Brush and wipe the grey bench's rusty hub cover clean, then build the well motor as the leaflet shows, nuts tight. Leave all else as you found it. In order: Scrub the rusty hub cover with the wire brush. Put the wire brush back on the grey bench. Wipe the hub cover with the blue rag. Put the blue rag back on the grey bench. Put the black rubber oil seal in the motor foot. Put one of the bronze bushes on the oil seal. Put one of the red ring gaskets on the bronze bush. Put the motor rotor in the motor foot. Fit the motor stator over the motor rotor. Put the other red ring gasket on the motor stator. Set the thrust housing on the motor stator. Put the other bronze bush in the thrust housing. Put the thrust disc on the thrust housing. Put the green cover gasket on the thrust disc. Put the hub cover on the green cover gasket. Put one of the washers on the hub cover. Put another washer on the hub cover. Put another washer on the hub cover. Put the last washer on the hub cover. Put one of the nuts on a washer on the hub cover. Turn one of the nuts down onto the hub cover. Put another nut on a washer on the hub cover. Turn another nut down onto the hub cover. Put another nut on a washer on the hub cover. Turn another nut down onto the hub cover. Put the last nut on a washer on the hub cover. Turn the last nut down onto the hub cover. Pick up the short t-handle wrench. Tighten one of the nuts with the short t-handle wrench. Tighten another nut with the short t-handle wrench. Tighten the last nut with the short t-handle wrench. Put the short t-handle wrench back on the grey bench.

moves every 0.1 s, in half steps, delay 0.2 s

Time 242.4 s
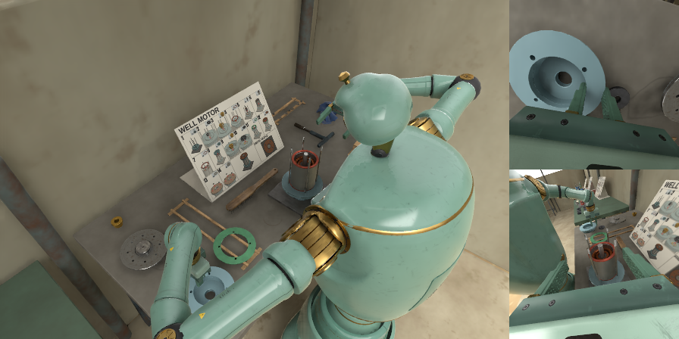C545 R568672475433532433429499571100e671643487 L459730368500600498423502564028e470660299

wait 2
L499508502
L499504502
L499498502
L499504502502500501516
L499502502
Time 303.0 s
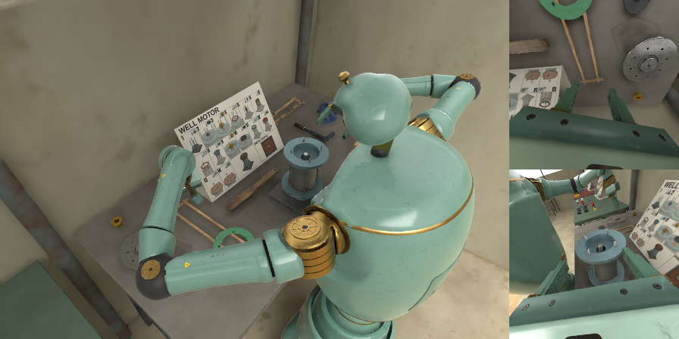C545 R567672475433532433429499571100e671643487 L442699418486596525414500449054e455659333

L402540505507474508500
L402540505507474508500
L402540505507474508500
L405540505509474509500
L403538504509474509500
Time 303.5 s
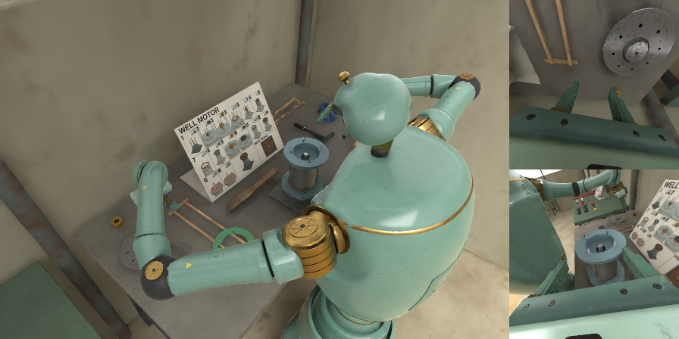C545 R567672475433532433429499571100e671643487 L416710419475594525428499431054e456665338

L403538504507474508500
L408538504507476508500
L421534507507480508500
L439530510505484506500
L457526515504490505500
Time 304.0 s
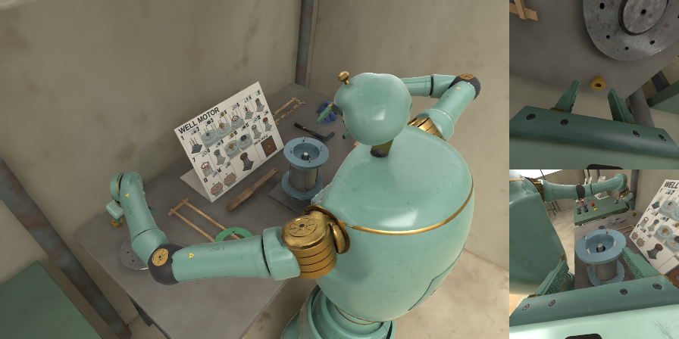C545 R567672475433532433429499571100e671643487 L392720419465591524445500417054e457669350

L469526519502494504500
L477522518502496504500
L484520515
L492512511
L497506508
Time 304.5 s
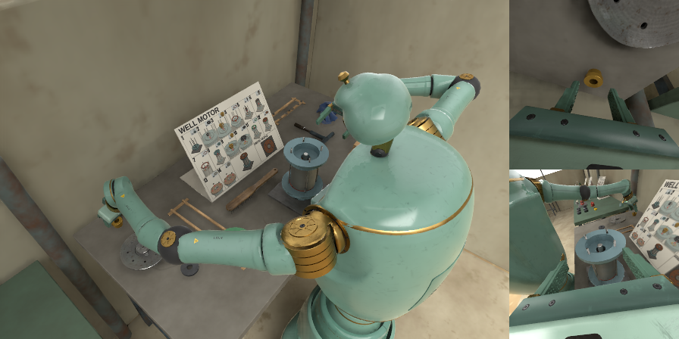C545 R567672475433532433429499571100e671643487 L384727422461589523450500413054e459670362

hold
hold
hold
hold
L500504500500498500503
L499510502500498500496
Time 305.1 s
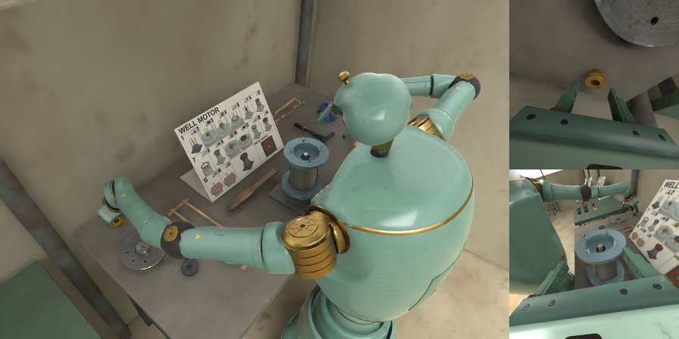C545 R567672475433532433429499571100e671643487 L383728423461589523450500414054e459671364

L496516505
L496518505
L498512503
L500506500
hold
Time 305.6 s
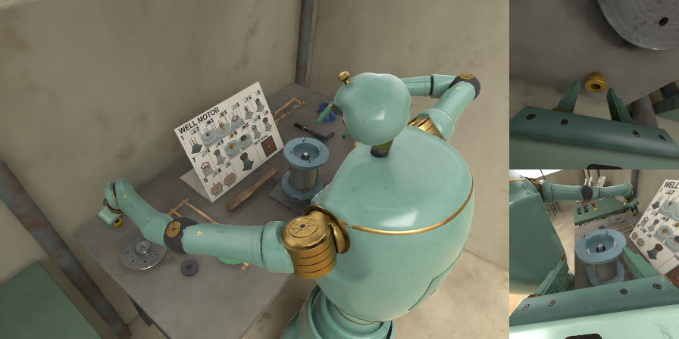C545 R567672475433532433429499571100e671643487 L382732424461589523450500413050e461671369

hold
L500498500500500500460
L501498498500500500460
L500498500500500500463
hold
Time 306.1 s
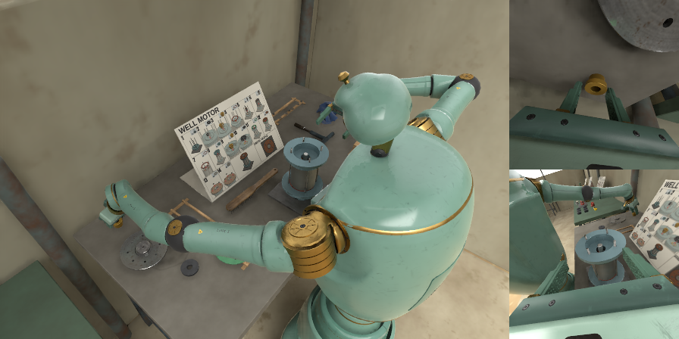C545 R567672475433532433429499571100e671643487 L382732424461589523450500413037e461671369

hold
L501498498
hold
hold
hold
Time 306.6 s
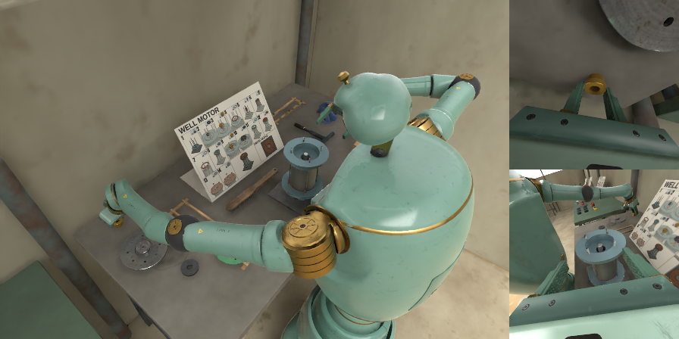C545 R567672475433532433429499571100e671643487 L382732424461589523450500413037e461671369

L503494500
L504488498
L504480498
L507476498
L512468494
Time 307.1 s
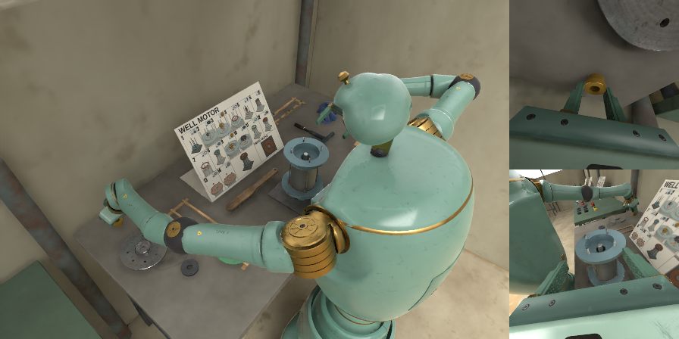C545 R567672475433532433429499571100e671643487 L383730424461589523450500413037e460671367

L521462488
L527456483e484490437
L531456481e486486438
L529462481
L521470488
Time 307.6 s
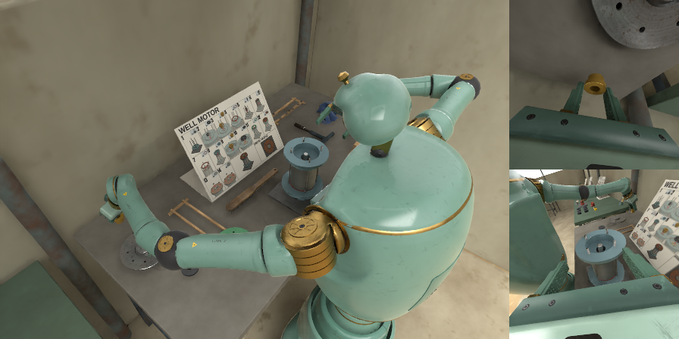C545 R567672475433532433429499571100e671643487 L388721421460589523451500413037e457669353

L512484494
hold
hold
hold
L520488500502506501500
L544478500502512501500
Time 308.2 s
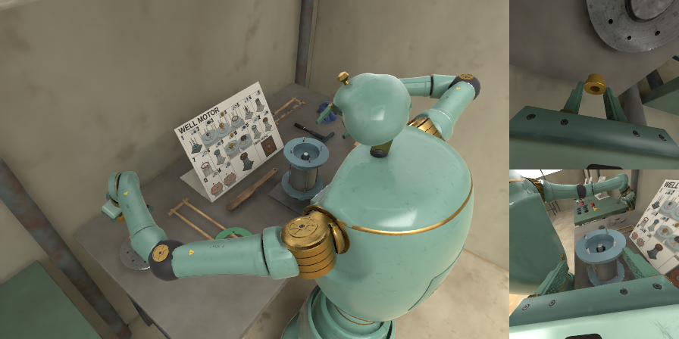C545 R567672475433532433429499571100e671643487 L391717419461589523450500413037e456668349

L571468497500520500500
L588460498498526499500
L597456496498528499500
L601456497500528497500
L601458497500528497500
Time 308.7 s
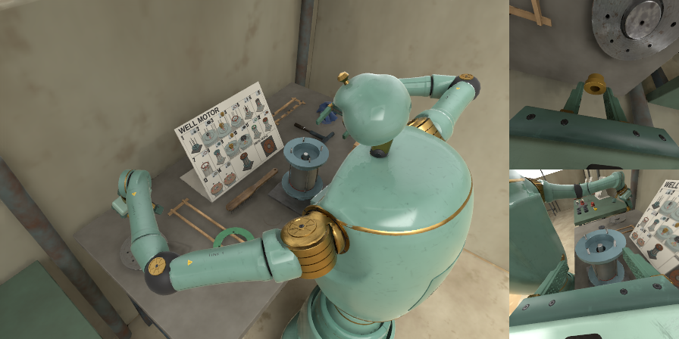C545 R567672475433532433429499571100e671643487 L406710419464589529438500422037e456666336

L603458498500528500500
L601456497500528500500
L601454497498530499500
L600456501500530497500
L600458509500532497500
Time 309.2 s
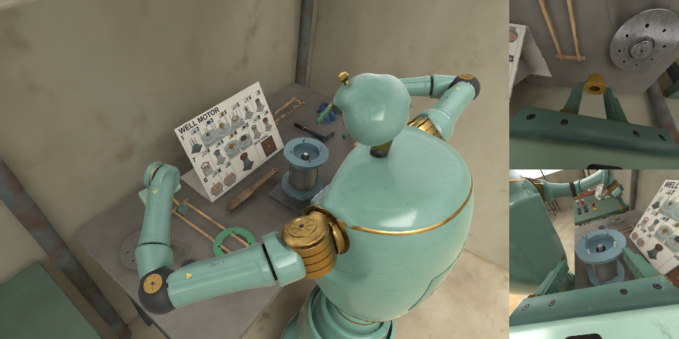C545 R567672475433532433429499571100e671643487 L432699418472589537420500439037e457662327

L600458519498534499500
L602460527500536500500
L602462530500538500500
L602462530500538500500
L602460530500538500500
